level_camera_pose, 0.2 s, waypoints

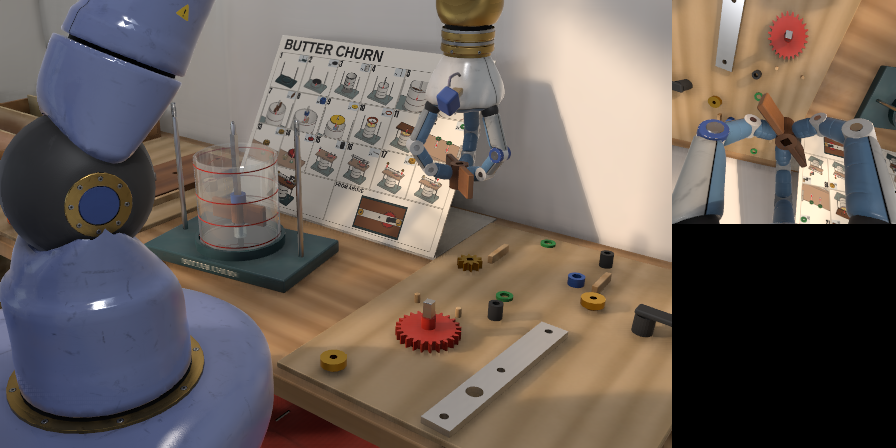R 147 304 852, 0 100 0, -63 0 77, 17, tips 0 -16 132, 16 9 132, -14 7 132. Base. Camera 475, -1 39 92, 100 1 0
R537576463500600500437500577017t500500500i500500500m500500500 B500500500

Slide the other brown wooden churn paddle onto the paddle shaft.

R530571467500600500449500586002t500504498i492496496m508497496
